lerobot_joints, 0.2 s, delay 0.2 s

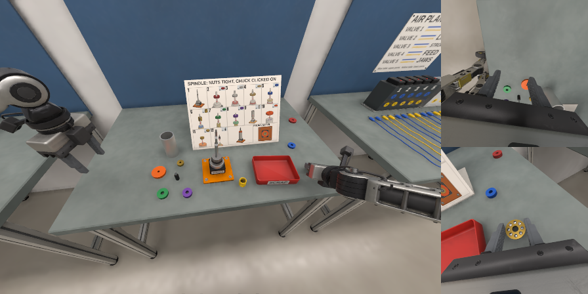R joints 45 73 -84 111 1 -47 -85, 471 -373 34, 75 -15 -64, -20 -98 0, 41. L joints 113 76 -116 110 94 -85 117, 388 371 181, 0 0 -100, 99 -10 0, 58. Torso joints 485. Base. Head 0 46. Camera 121 0 509, 70 0 -72, 0 -100 0
{"right_j1.pos": 45.0, "right_j2.pos": 73.2, "right_j3.pos": -83.9, "right_j4.pos": 111.2, "right_j5.pos": 1.5, "right_j6.pos": -46.9, "right_j7.pos": -85.4, "right_grip.pos": 37, "left_j1.pos": 112.5, "left_j2.pos": 76.3, "left_j3.pos": -115.6, "left_j4.pos": 110.0, "left_j5.pos": 93.5, "left_j6.pos": -84.8, "left_j7.pos": 116.5, "left_grip.pos": 52, "t1.pos": 484.8, "forward.pos": 0.0, "left.pos": 0.0, "turn_left.pos": 0.0, "pan.pos": 0.0, "tilt.pos": 46.0}

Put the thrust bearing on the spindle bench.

{"right_j1.pos": 43.4, "right_j2.pos": 71.5, "right_j3.pos": -84.1, "right_j4.pos": 109.1, "right_j5.pos": -0.9, "right_j6.pos": -46.7, "right_j7.pos": -83.2, "right_grip.pos": 54, "left_j1.pos": 112.5, "left_j2.pos": 76.3, "left_j3.pos": -115.7, "left_j4.pos": 110.0, "left_j5.pos": 93.5, "left_j6.pos": -84.8, "left_j7.pos": 116.6, "left_grip.pos": 52, "t1.pos": 484.9, "forward.pos": -0.1, "left.pos": 0.0, "turn_left.pos": 0.0, "pan.pos": -0.1, "tilt.pos": 45.9}
